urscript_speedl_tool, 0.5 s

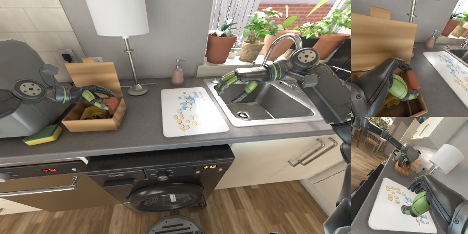R 200 241 386, -46 89 5, -88 -47 9, 51, tips 15 14 124, 21 80 125, 4 80 125, -13 80 121, -28 83 109. L -286 294 424, 74 67 7, 7 2 -100, 58, tips 15 -10 124, 24 -83 125, 6 -83 125, -10 -43 56, -22 -42 51. Base. Head -6 42. Camera 386, 0 67 74, 100 0 0

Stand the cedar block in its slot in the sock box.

speedl(in_tool([0.000, 0.000, 0.000, 0.00, 0.00, 0.00]), a=5) # right
rq_move(120) # right
set_thumb([0.000, 0.000, 0.000]) # right
set_index([0.000, 0.000, 0.000]) # right
set_middle([0.000, 0.000, 0.000]) # right
set_ring([0.000, 0.000, 0.000]) # right
set_little([0.000, 0.000, 0.000]) # right
speedl(in_tool([-0.006, 0.006, 0.007, 0.00, 0.00, 0.00]), a=5) # left
rq_move(139) # left
set_thumb([0.000, 0.000, 0.000]) # left
set_index([0.000, 0.000, 0.000]) # left
set_middle([0.000, 0.000, 0.000]) # left
set_ring([0.000, 0.000, 0.000]) # left
set_little([0.000, 0.000, 0.000]) # left
set_base([0.000, 0.000, 0.000])
set_head([0.00, 0.00])
